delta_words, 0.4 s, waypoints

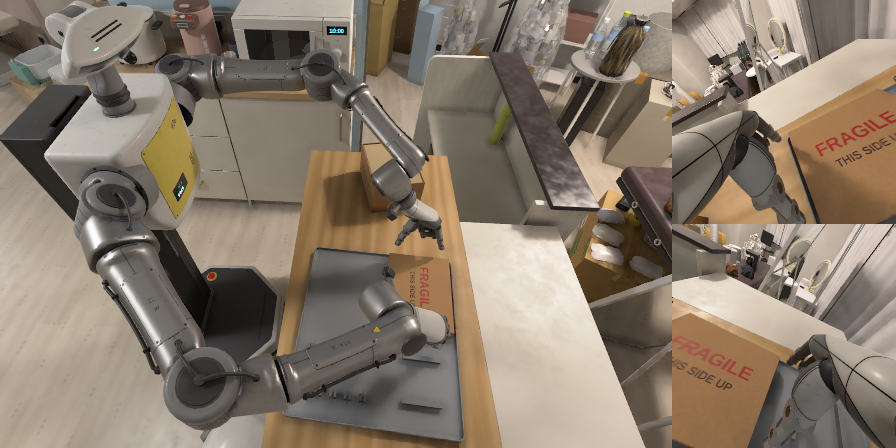R 203 832 336, 3 98 17, 98 0 -19, 74, tips 9 -10 133, 16 112 134, 7 47 80, -11 44 71. L 235 831 586, -2 99 -17, -100 0 7, 73, tips 9 10 133, 16 -111 135, 7 -47 80, -11 -43 71. Base. Camera 900, 0 78 62, 100 0 0

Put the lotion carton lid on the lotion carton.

R right 3 down 34 away 12 tipaway 0 close 1t501500500i500500500m500500500r500500500 L left 2 down 35 near 13 tipaway 0t500500500i500499500m500500499r500500500 B500500500
